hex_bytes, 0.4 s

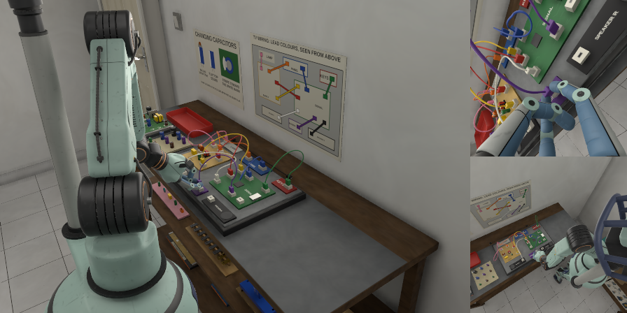R -177 686 1076, 58 73 35, -62 68 -39, 21, tips 0 28 102, 13 3 148, -14 3 147. Base. Camera 758, -4 49 87, 100 8 0

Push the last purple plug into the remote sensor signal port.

803831822800800800F55800800800800800800800800800800800800
